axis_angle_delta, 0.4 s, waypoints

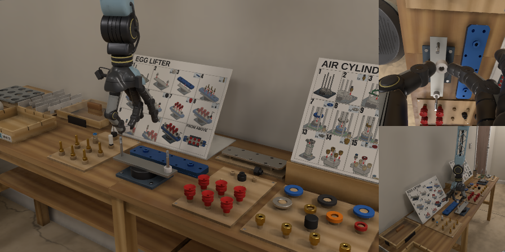R 620 68 928, 0 0 -100, 100 -5 0, 17, tips 0 -22 175, 30 94 176, 0 19 177, -30 95 176. Base. Camera -279 -722 1381, 79 50 -36, 53 -85 -1

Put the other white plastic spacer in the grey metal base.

position: -0.5 1.8 -0.9; gripper: 0.2; thumb: 0.0 0.4 -0.1; index: 0.0 0.1 0.0; middle: 0.0 -0.8 -0.3; ring: 0.0 0.0 0.0
base: 0.0 0.0 0.0
